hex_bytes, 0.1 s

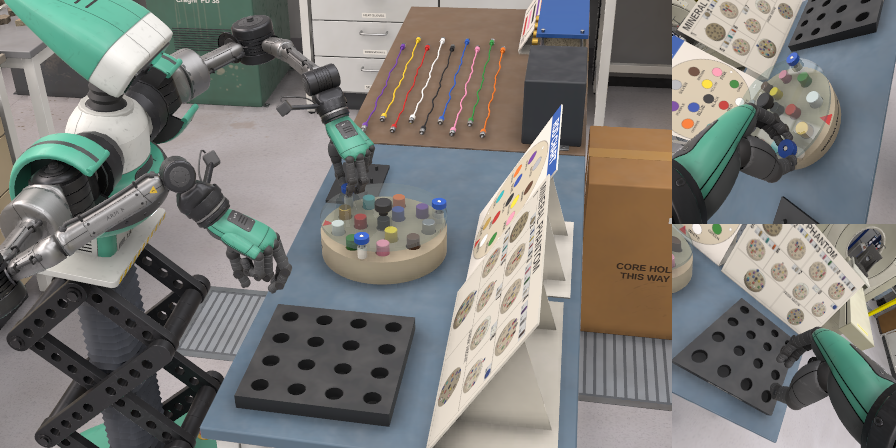R -166 858 1257, 0 100 0, 98 0 -19, 31, tips 15 24 124, 23 70 125, 6 70 125, -10 40 66, -22 39 59. L -24 946 1714, 0 100 2, -55 -2 83, 19, tips 16 -30 124, 24 -64 125, 6 -65 125, -10 -41 57, -21 -41 52. Base. Camera 1039, -3 52 86, 100 5 0

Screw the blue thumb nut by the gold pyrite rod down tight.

800800800800800800AF78008008008008008008008008008008008008008008007F780D7F68117FAA48F2F800800800800800800800800800800800800800800800800800800
